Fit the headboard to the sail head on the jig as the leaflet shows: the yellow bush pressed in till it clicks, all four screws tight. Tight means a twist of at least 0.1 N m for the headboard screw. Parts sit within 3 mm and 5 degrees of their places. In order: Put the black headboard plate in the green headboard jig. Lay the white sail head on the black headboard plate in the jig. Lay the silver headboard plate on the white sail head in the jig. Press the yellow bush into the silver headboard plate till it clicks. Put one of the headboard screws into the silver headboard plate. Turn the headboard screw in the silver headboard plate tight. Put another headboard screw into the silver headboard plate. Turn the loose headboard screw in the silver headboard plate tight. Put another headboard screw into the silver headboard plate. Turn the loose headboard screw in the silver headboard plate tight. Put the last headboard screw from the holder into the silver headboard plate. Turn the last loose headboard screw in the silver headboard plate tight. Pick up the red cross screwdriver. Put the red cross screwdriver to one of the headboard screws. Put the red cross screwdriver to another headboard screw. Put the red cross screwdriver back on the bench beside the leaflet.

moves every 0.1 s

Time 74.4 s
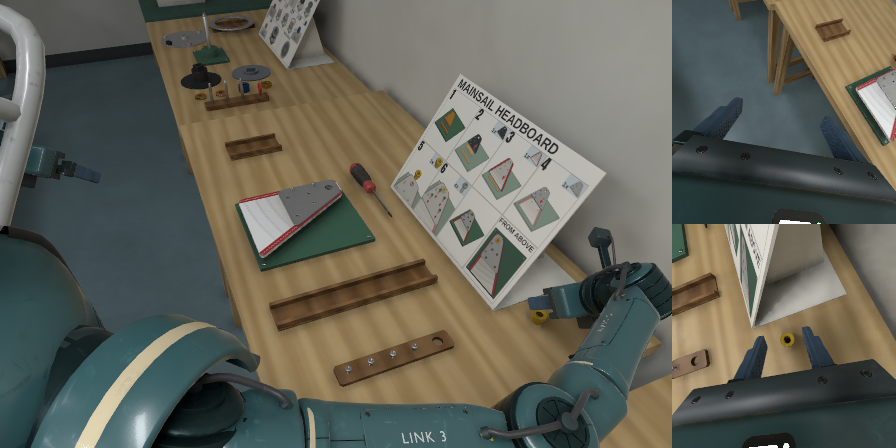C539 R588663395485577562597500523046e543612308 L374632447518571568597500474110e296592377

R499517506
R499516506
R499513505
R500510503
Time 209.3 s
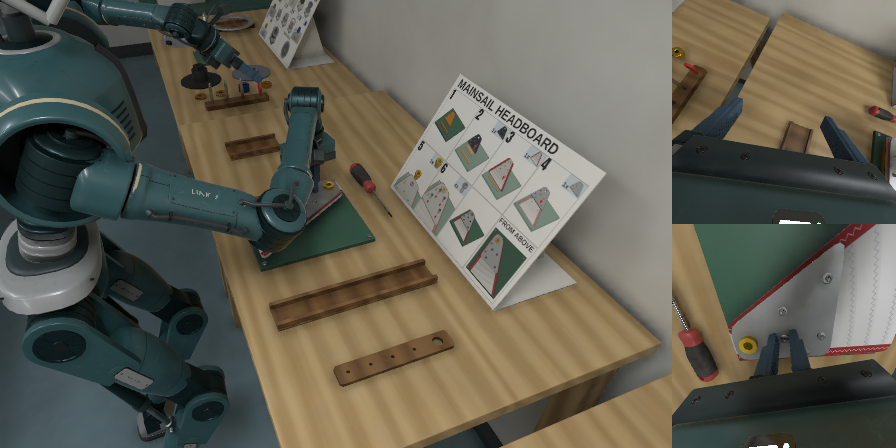C539 R483667482500600500418500442016e473628409 L443632566560571536552500415110e338592569

R500501500500444500500
R499500499501441500500
R499500500501441500500
R500500500500441500500
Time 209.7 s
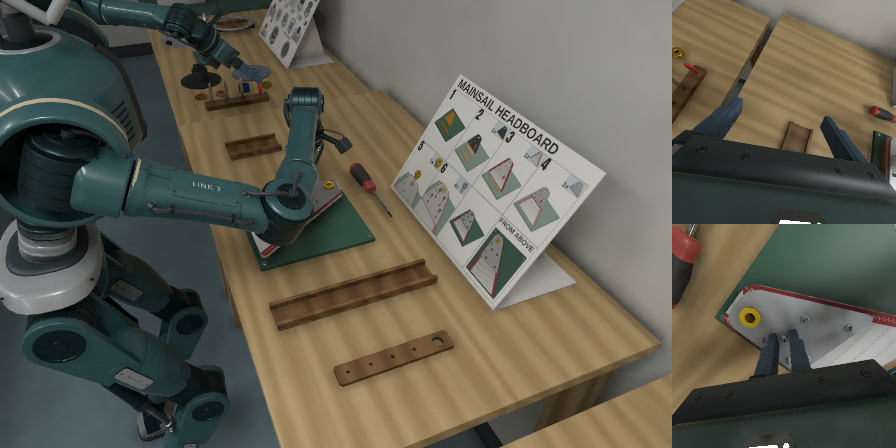C539 R483667482500600500492500400016e476623407 L443632566560571536552500415110e338592569

R500500500500441500500
R500499500501441500500
R500500500501441500500
R500500500501441500500
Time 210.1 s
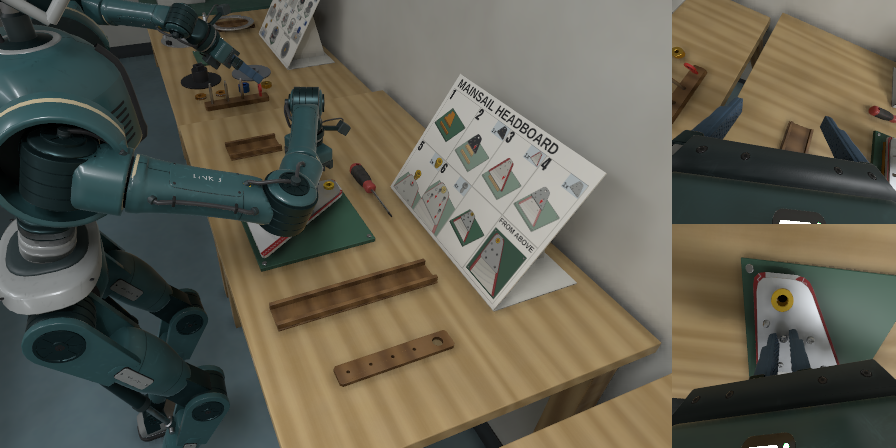C539 R483667482500600500573500432016e479618407 L443632566560571536552500415110e338592569

R500500500501442500500
R500499500501441499500
R500500500501441499500
R500500500500441500500
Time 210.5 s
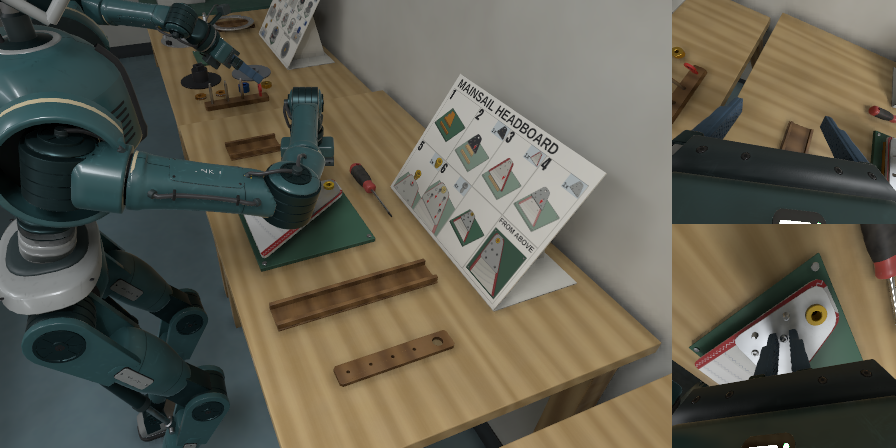C539 R483667482500600501599500514016e480614406 L443632566560571536552500415110e338592569

R500500500500441500500
R500499500501441500500
R500500500501441500500
R500500500500441500500
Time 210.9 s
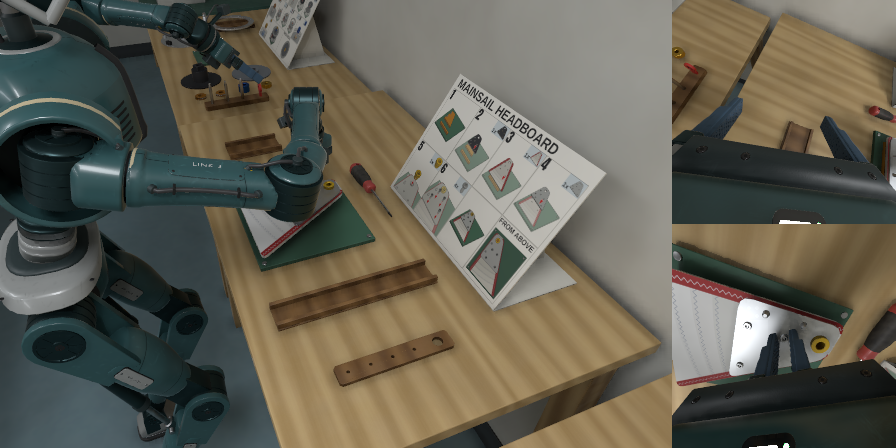C539 R484667482500600501551500586016e481610406 L443632566560571536552500415110e338592569

R499500500500441499500
R499500500501441500500
R500500500501441500500
R501500500500441500500
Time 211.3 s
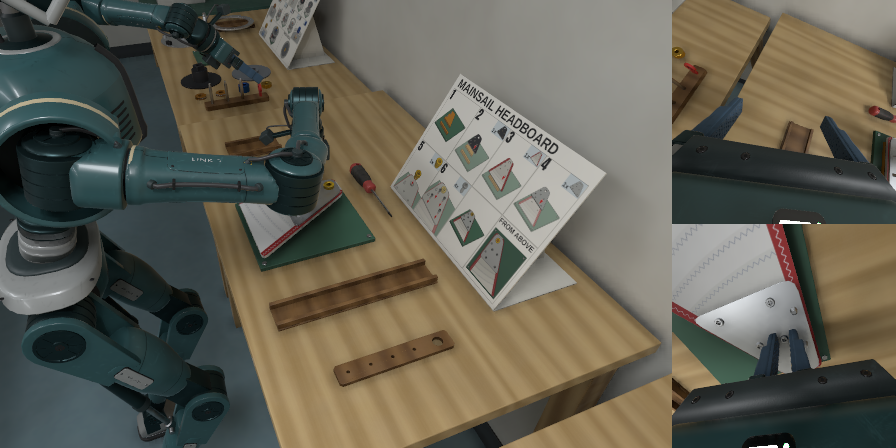C539 R483667482500600501464499593016e482607406 L443632566560571536552500415110e338592569

R500500500500442499500
R500499500501449500500
R500500500500461500484
R500500500500493500500
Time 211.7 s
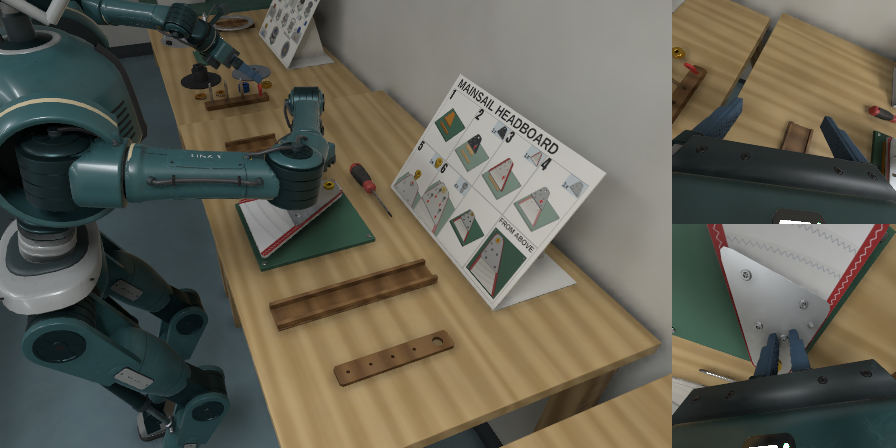C539 R484667482500600500410500544012e482605406 L443632566560571536552500415110e338592569

R499500501500526500500e499506500
R500500500500547500500
R500500500500555500500
R500500500499558501500
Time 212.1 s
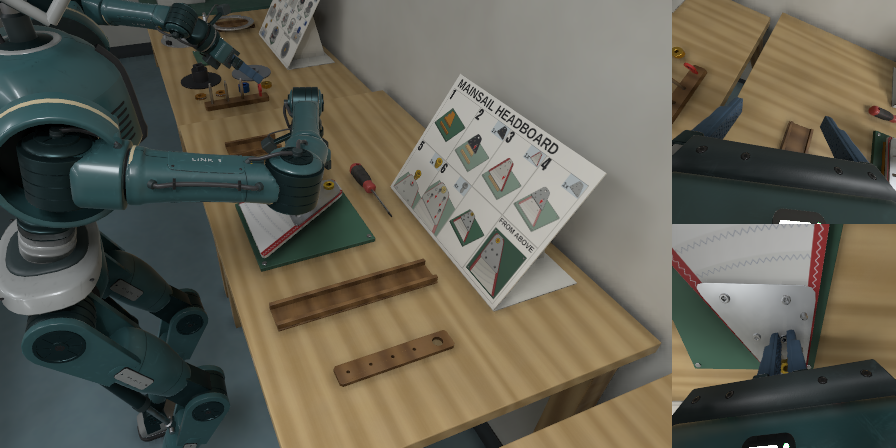C539 R483667482500600501450500586010e482608406 L443632566560571536552500415110e338592569

R500500500499559501500
R500500500500559500500
R500500500500559500500
R500500500499559500500
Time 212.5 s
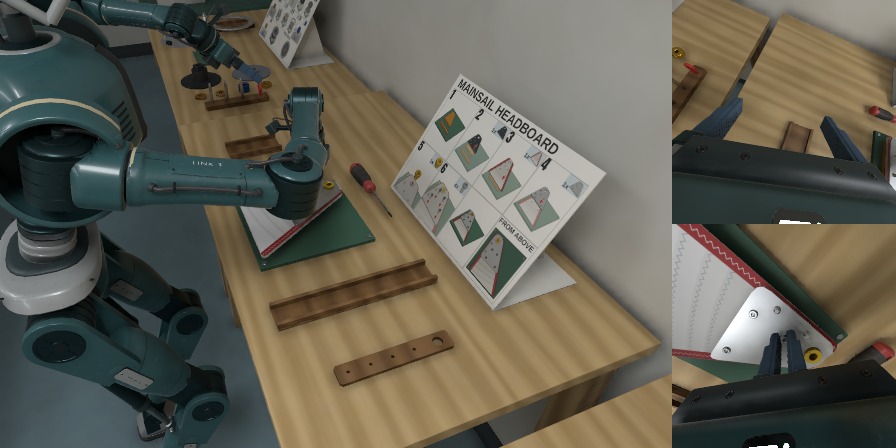C539 R483667482500600501536499593010e481610406 L443632566560571536552500415110e338592569

R500500500499559500500
R500500500500559500500e497510500
R500500500500559501500
R500500500500559501500
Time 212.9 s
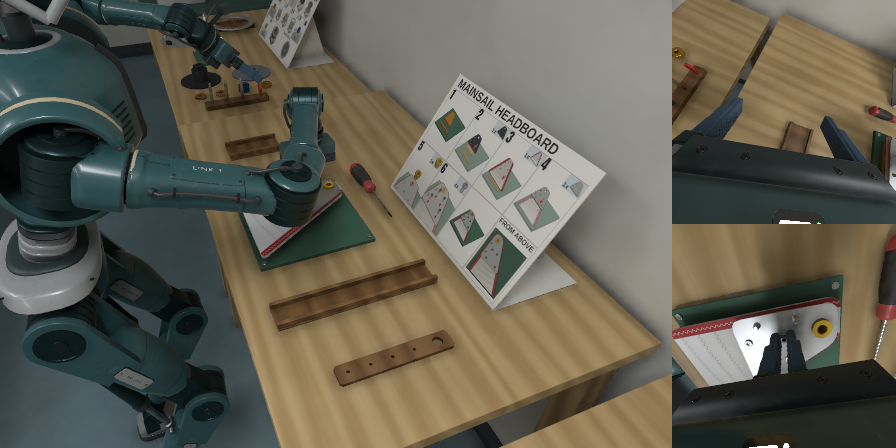C539 R483667482500600501595500530010e480614406 L443632566560571536552500415110e338592569

R500500500499559500500
R500500500499559500500
R500500500500559501500
R500500500500560501500
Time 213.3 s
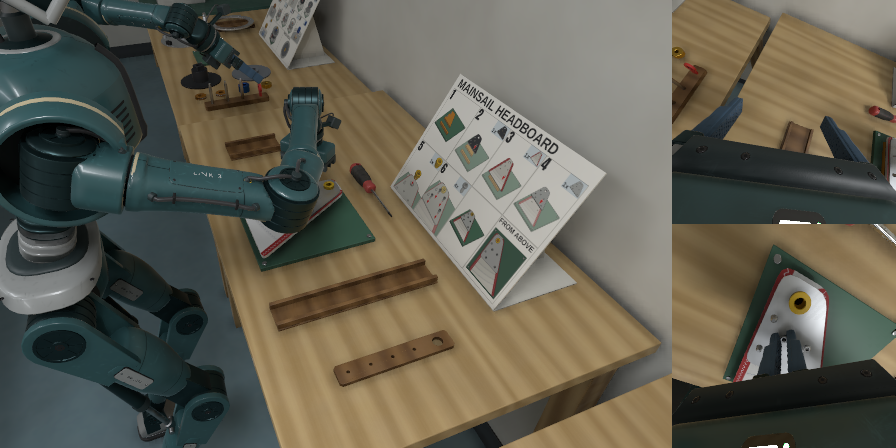C539 R483667482500600500583500444010e479617406 L443632566560571536552500415110e338592569

R500500500499559500500
R500500500499559500500
R500500500500559500500e495513501
R500500500500559500500
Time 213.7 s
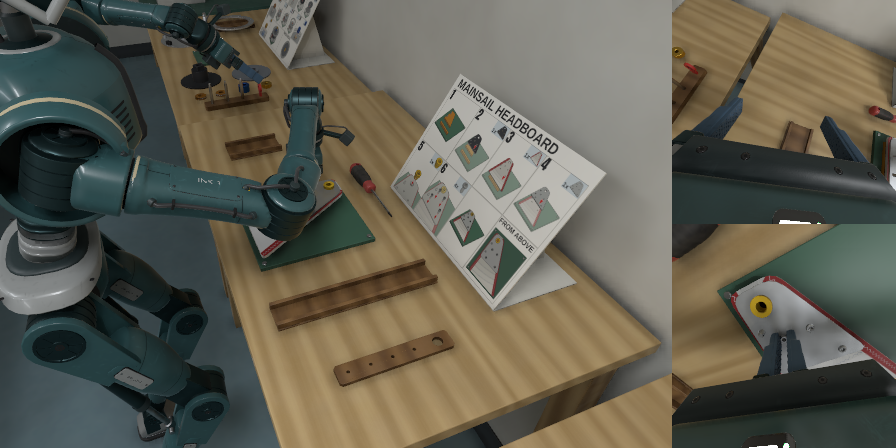C539 R483667482500600500508500400010e477621407 L443632566560571536552500415110e338592569

R500500500500559501500
R500500500500559501500
R501500500499558501500
R501500500499551500500
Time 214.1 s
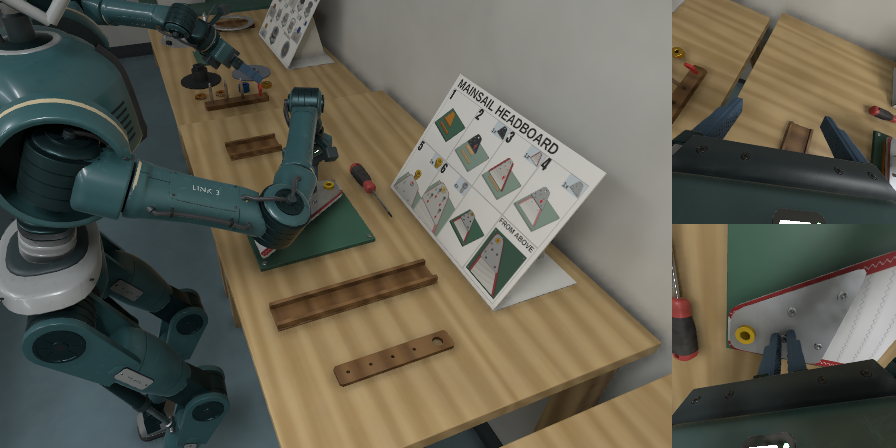C539 R483667482500600500427500432010e475626408 L443632566560571536552500415110e338592569

R501500500500542500500
R501500500500524500500
R501500500500508500500
hold
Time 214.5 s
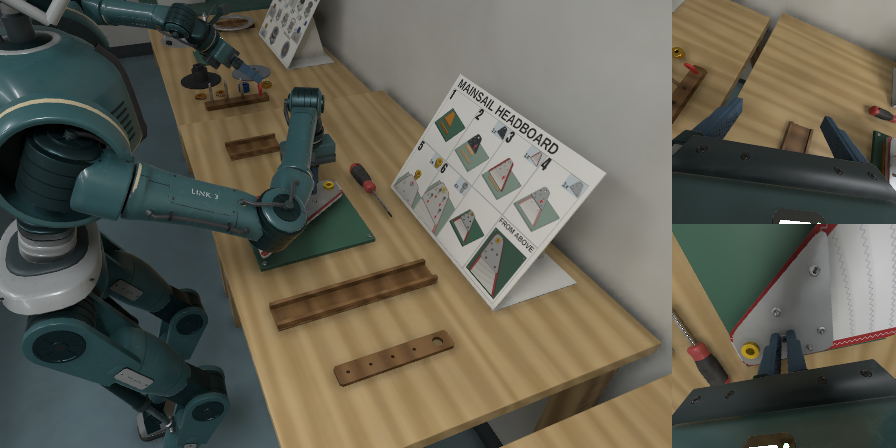C539 R483667482500600500406500465010e473628409 L443632566560571536552500415110e338592569

hold
R501500500500482500515
R501499500500464499506
R501500500501452499500
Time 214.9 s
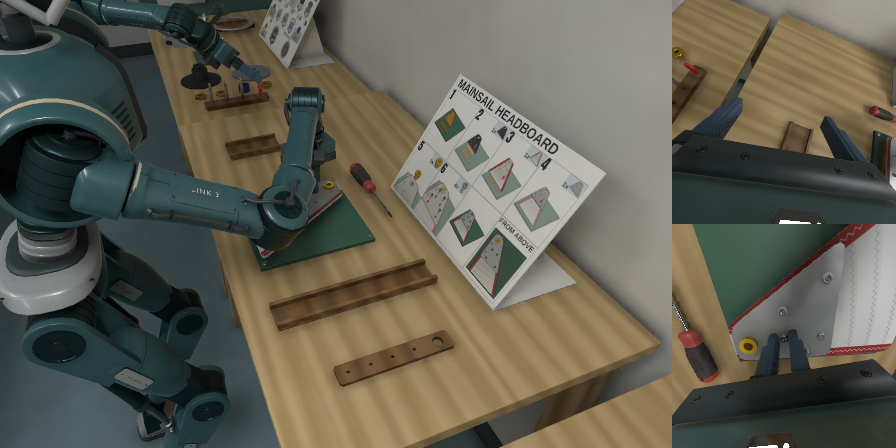C539 R484667482500600500418500442019e474627408 L443632566560571536552500415110e338592569

R499500500501444500500e504492497
R499500500500441500500
R500500500500441500500
R500500500500441500500
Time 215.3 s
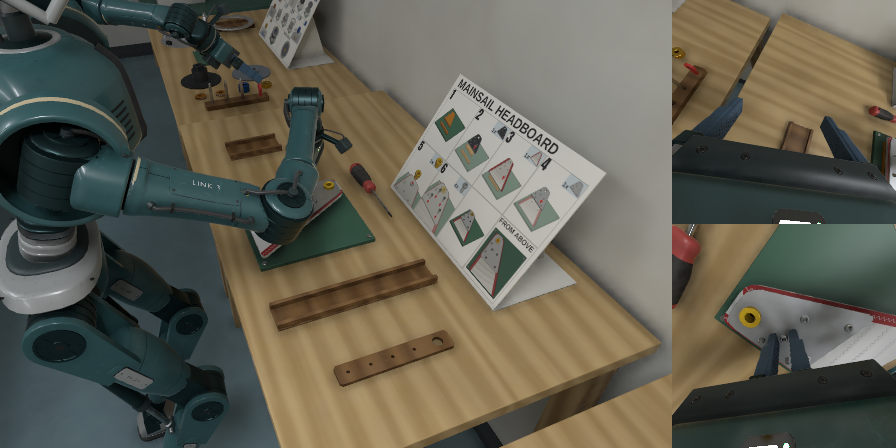C539 R483667482500600500492500400016e477622407 L443632566560571536552500415110e338592569

R500500500501441500500
R500500500501441500500
R499500500501441499500
R500499500501441499500
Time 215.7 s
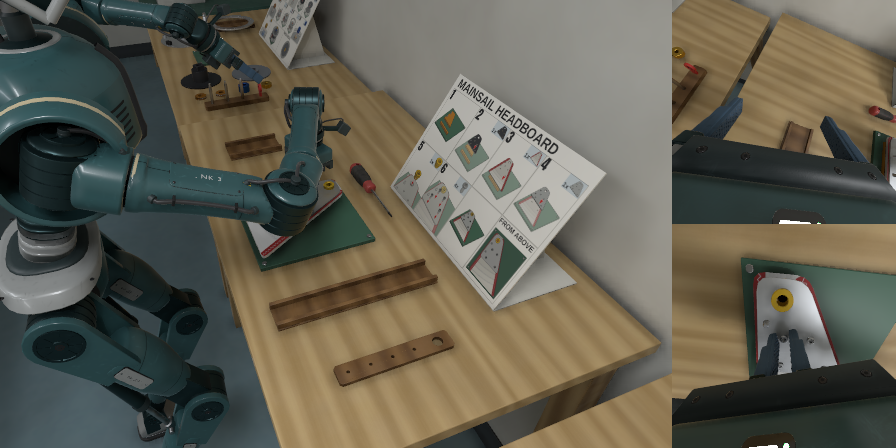C539 R483667482500600500573500431016e479617406 L443632566560571536552500415110e338592569

R500500500500441500500
R500500500500441500500
R500500500501442500500
R500499500501441500500
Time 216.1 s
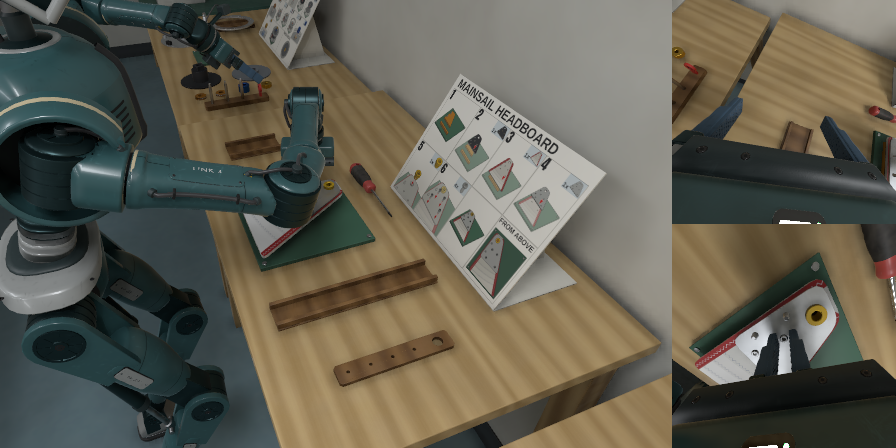C539 R483667482500600500599500514016e480613406 L443632566560571536552500415110e338592569

R500500500500441500500
R500500500500441499500
R500500500501441500500
R500500500501441500500e501497499
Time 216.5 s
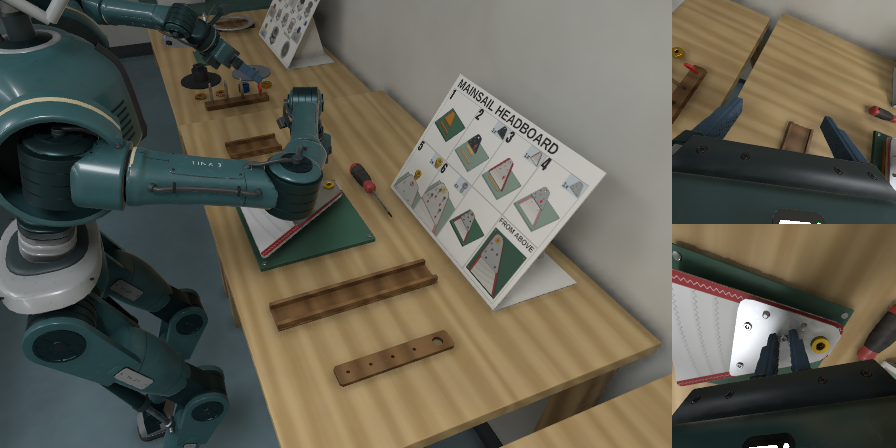C539 R483667482500600500551500586016e481610406 L443632566560571536552500415110e338592569

R500500500501441500500
R499500500500441500500
R500500500500441499500
R500500500501441499500
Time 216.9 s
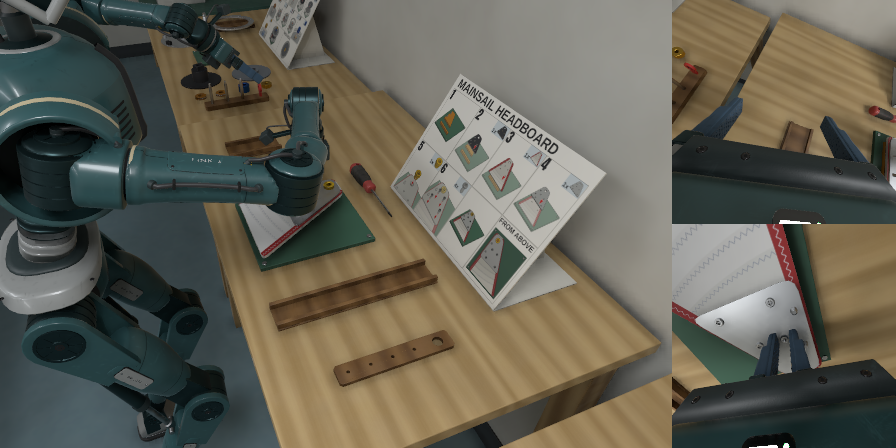C539 R483667482500600500464500593016e481608406 L443632566560571536552500415110e338592569

R500500500501442500500
R500500500500449500500
R500499501500461500484
R500500500500493500500
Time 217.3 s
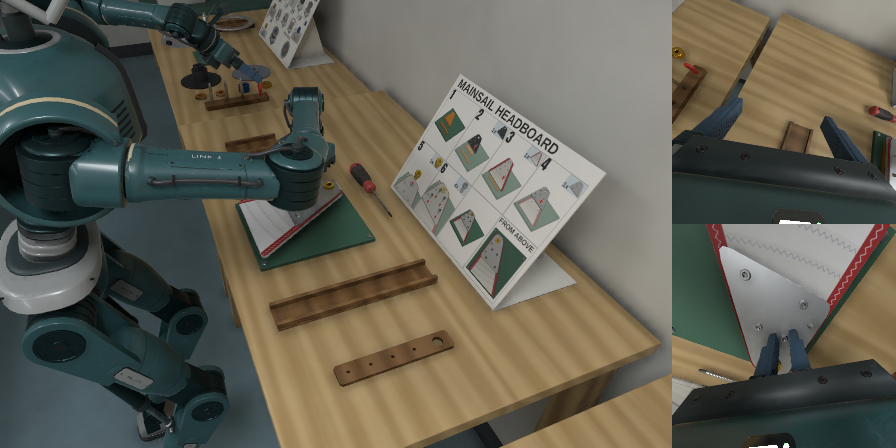C539 R483667482500600501410500543013e482606406 L443632566560571536552500415110e338592569

R500500500500526500500
R500500500499546500500
R500500500499556500500
R500500500500559500500
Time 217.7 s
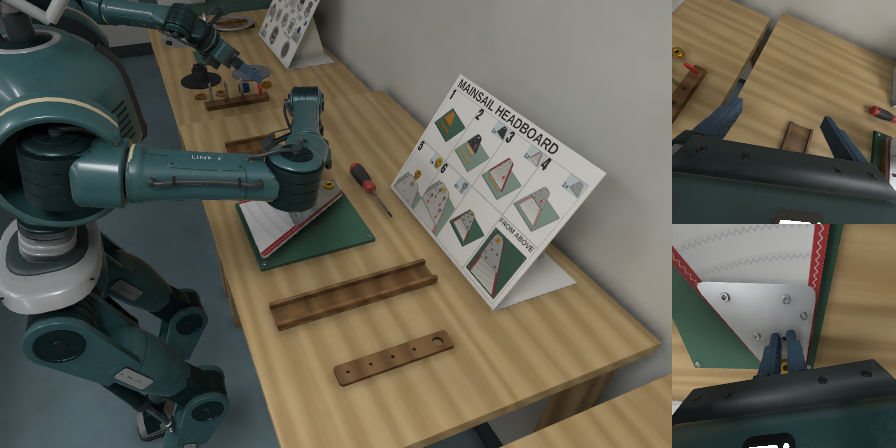C539 R484667482500600500450500586010e482607407 L443632566560571536552500415110e338592569

R500500500500559501500
R500500500500559501500e498510499
R500500500500559500500
R500500500499559500500
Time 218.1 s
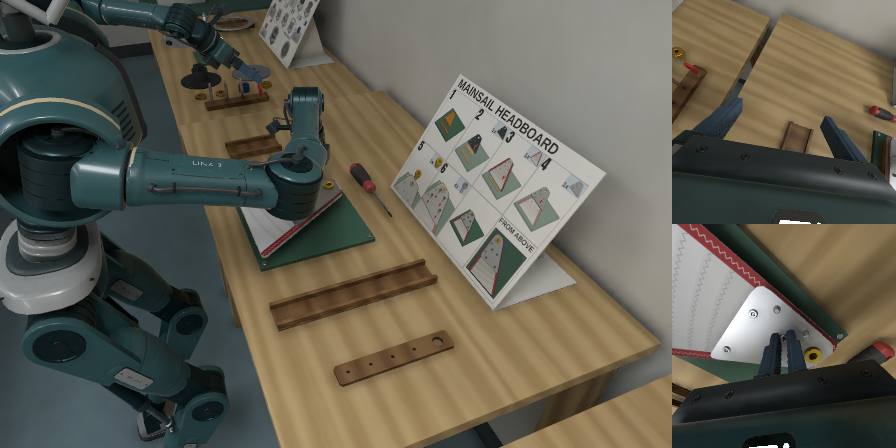C539 R483667482500600501536499593010e481610406 L443632566560571536552500415110e338592569

R500500500499559501500
R500500500500559501500
R500500500500559500500
R500500500499559500500
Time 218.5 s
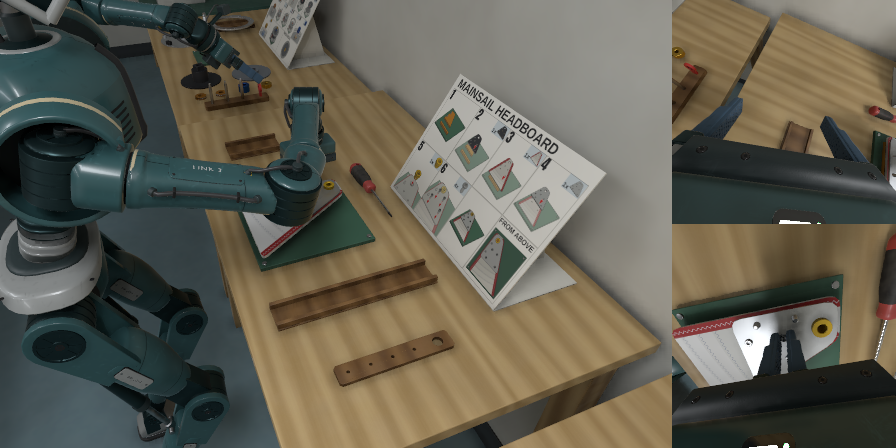C539 R483667482500600501595500530010e480613406 L443632566560571536552500415110e338592569

R500500500499559500500
R500500500500559500500
R500500500500559500500
R500500500500559501500e496512501
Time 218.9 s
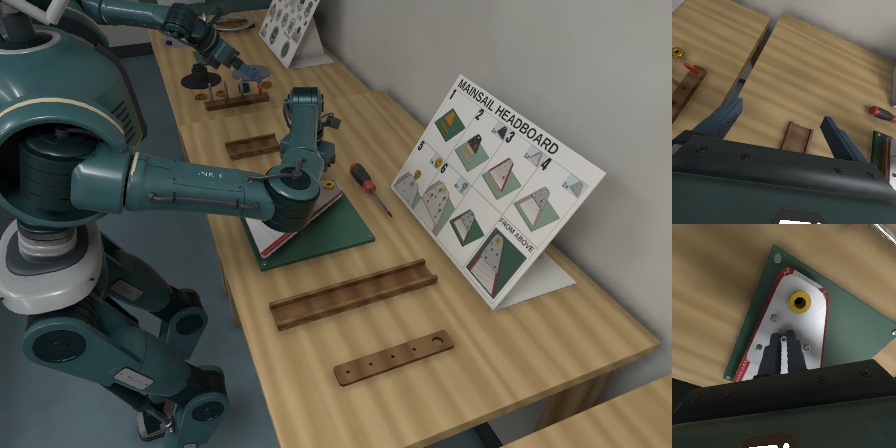C539 R483667482500600500583500444010e479616406 L443632566560571536552500415110e338592569

R501500500499560501500
R501500500499559500500
R501500500500559500500
R501500500500559500500
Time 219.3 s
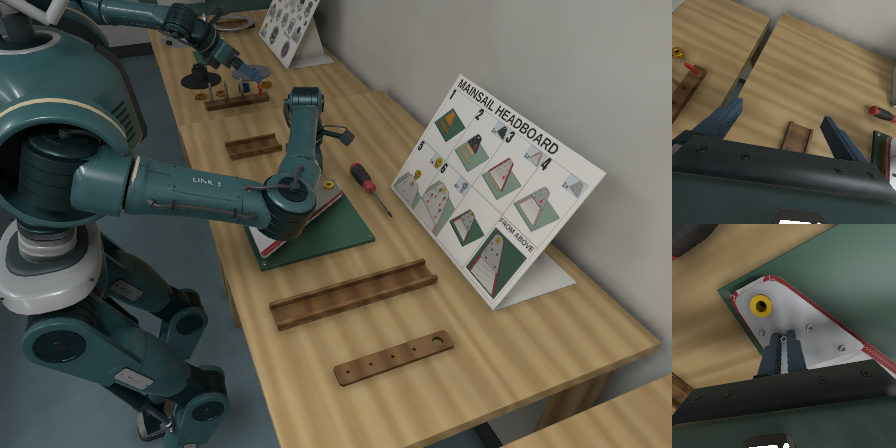C539 R483667482500600501508501400010e477621407 L443632566560571536552500415110e338592569

R501500500499559500500
R501500500499559500500
R501500500499558500500
R501500500500551500500e493513503
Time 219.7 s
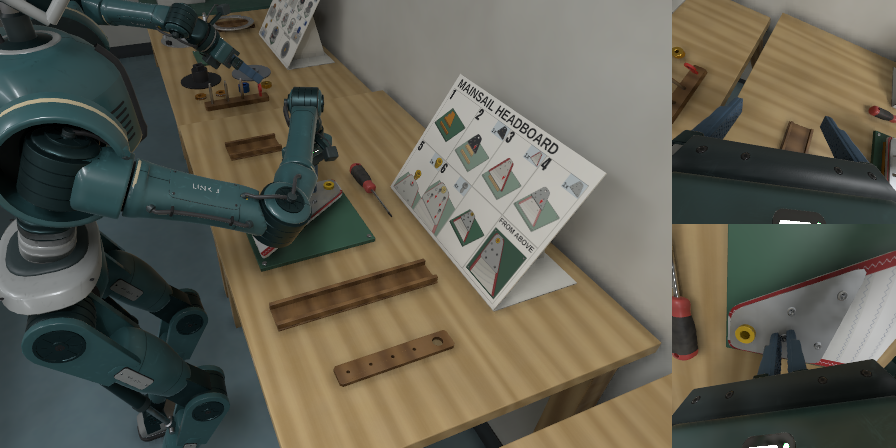C539 R483667482500600500427500431010e475625408 L443632566560571536552500415110e338592569

R501500500500539500514
R501500500500507500506
R500500500500474500500
R500500500500454500500
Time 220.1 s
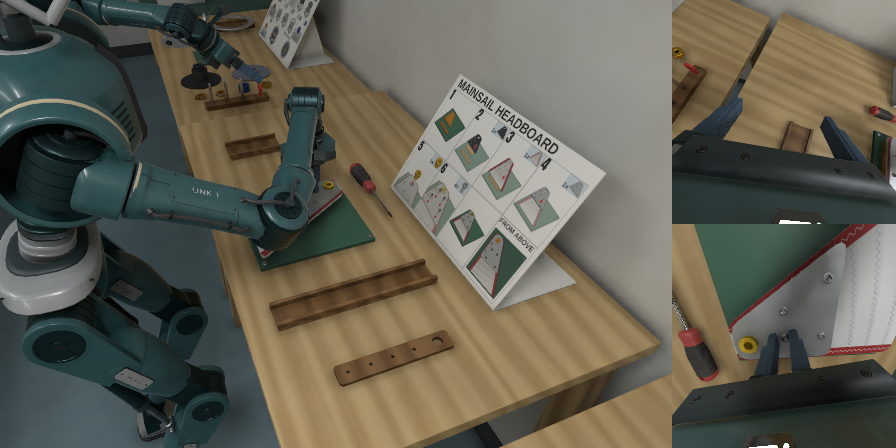C539 R484667482500600500419500442016e474627408 L443632566560571536552500415110e338592569

R499500500500445500500
R500500500501441500500
R500500500501441500500
R500500500501441499500
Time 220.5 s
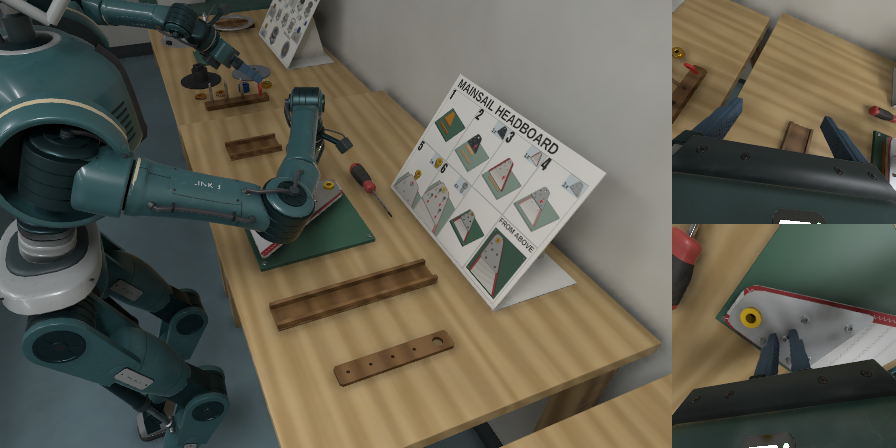C539 R484667482500600500491500400016e477622407 L443632566560571536552500415110e338592569

R499500500500441499500
R499500500500441500500
R500500500501441500500
R500500500501441500500
